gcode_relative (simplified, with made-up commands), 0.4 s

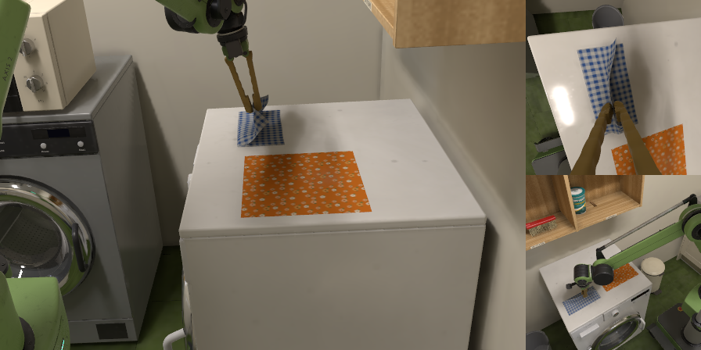R 450 707 919, 21 0 -98, 98 1 21, 2. Camera 501 -600 1414, -2 89 -46, 100 0 -5

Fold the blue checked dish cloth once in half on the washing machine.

G91 G1 X0.0 Y0.0 Z0.0 A0.0 B0.0 C0.0 S0.0
